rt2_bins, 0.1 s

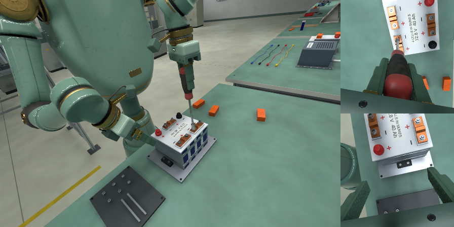R 346 -170 200, 1 50 -86, 100 -1 0, 94. L 404 7 305, 8 0 -100, -90 43 -7, 29. Base. Camera 680 -335 504, -61 55 -57, 73 66 -15

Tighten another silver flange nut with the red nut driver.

0 128 128 128 128 128 128 37 127 128 127 130 128 86 209 128 128 128
